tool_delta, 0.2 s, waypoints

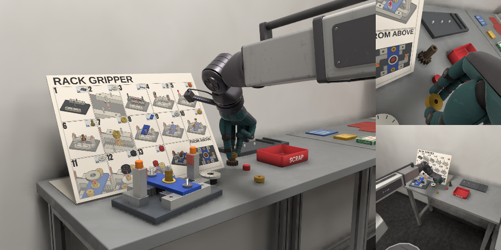R 111 212 861, 0 100 0, 46 0 89, 18, tips 16 32 121, 23 64 122, 6 64 123, -8 28 65, -17 31 56. Camera 280, 0 16 99, 100 1 0

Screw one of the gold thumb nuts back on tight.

R527455477500501406486t501514495i499494499m499492497r500500499l501500501
